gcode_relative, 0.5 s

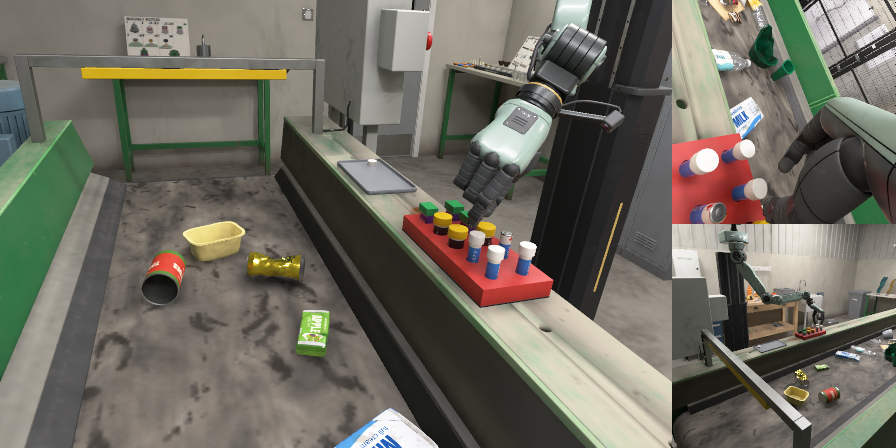R 573 479 313, 18 -22 -96, 82 57 2, 17, tips 19 31 149, 20 82 150, 8 52 90, -14 49 79. Base. Camera 997 1055 590, -29 -86 -41, -95 30 5

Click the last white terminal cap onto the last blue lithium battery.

G91 G1 X9.4 Y-53.4 Z6.7 A0.2 B1.3 C-0.4 S17.0
